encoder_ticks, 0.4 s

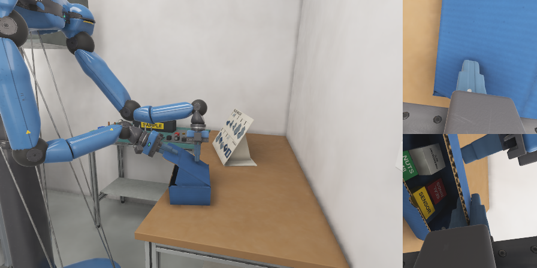R joints -45 -3 103 -49 -56 -34, 521 28 170, 90 2 -43, 43 1 90, 6. L joints -8 32 70 15 -99 -78, 616 78 134, 0 -26 -97, -100 -1 0, 0. Torso joints 793. Base. Camera 636 -928 507, 0 97 -25, 100 1 3
1535,2019,3223,1488,1411,1656,6,1952,2414,2843,2218,917,1159,0,793,0,0,2048

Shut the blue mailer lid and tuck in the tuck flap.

1508,1997,3126,1201,1504,1926,0,1952,2413,2842,2218,918,1158,2,793,0,0,2048
